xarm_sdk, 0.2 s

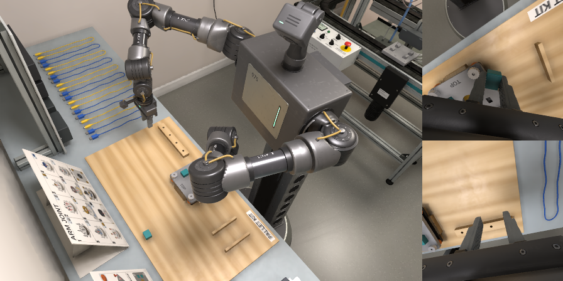R 421 -352 156, 0 0 -100, 12 -99 0, 38. L 275 35 107, 0 0 -100, 59 81 0, 24. Base. Camera 715 571 1250, -35 -51 -79, -87 49 7
right.set_servo_cartesian([420.8, -352.2, 156.1, 179.9, -0.2, 7.0])
right.set_gripper_position(292)
left.set_servo_cartesian([275.0, 34.8, 107.1, 179.8, 0.1, 143.8])
left.set_gripper_position(183)
base.move(0.0, 0.0, 0.0)

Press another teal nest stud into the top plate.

right.set_servo_cartesian([420.9, -351.8, 156.1, 179.9, -0.1, 7.0])
left.set_servo_cartesian([282.2, 24.1, 107.0, 179.8, 0.1, 153.3])
left.set_gripper_position(0)
